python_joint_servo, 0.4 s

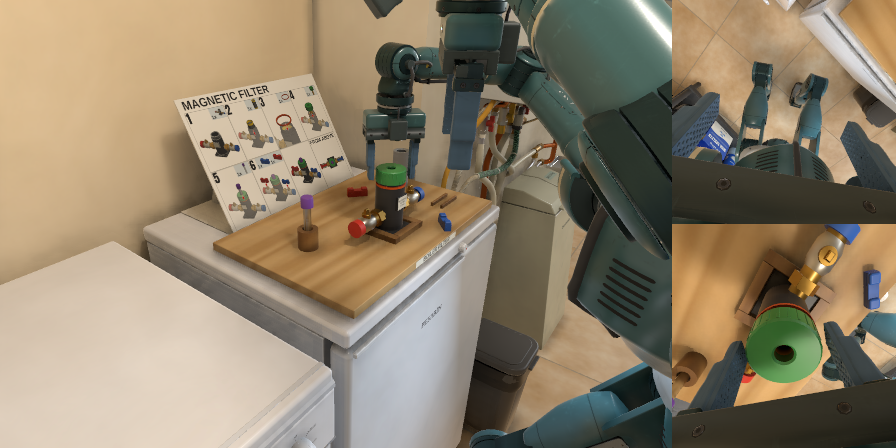R joints 139 57 -123 101 -64 96 112, 425 -314 144, 0 0 -100, -97 -26 0, 70. L joints 136 22 -84 82 133 -115 73, 345 75 330, 0 0 -100, 0 -100 0, 110. Torso joints 256. Base. Camera 391 572 474, 14 -88 -45, -99 -16 0
right.servo_j([2.422, 1.001, -2.142, 1.762, -1.120, 1.667, 1.960])
right.gripper.move(0.070)
left.servo_j([2.374, 0.379, -1.465, 1.439, 2.322, -2.007, 1.279])
left.gripper.move(0.110)
torso.move(0.256)
base.move(0.000, 0.000, 0.000)

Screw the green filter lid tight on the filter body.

right.servo_j([2.337, 1.027, -2.027, 1.765, -1.160, 1.715, 1.032])
left.servo_j([2.373, 0.379, -1.466, 1.441, 2.322, -2.005, 1.279])
torso.move(0.257)
